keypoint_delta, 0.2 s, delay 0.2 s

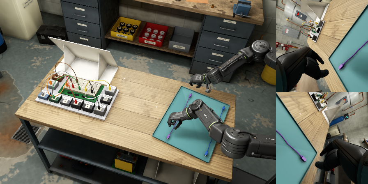R 407 1100 1060, 16 94 30, -89 0 45, 11, tips 13 22 105, 13 56 105, 5 37 63, -8 34 56, -18 33 50. L 239 1099 751, -16 94 -30, 88 0 -47, 11, tips 13 -22 104, 13 -56 105, 5 -37 62, -8 -34 55, -18 -33 50. Base. Camera 1214, 3 74 67, 100 -5 0

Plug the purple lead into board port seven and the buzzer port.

R478577474526463565534462561t501500500i500499500m500500500r501500500l500501500 L509579534470463438462462443t499500500i500500500m500500500r500500500l500500500 B500500500
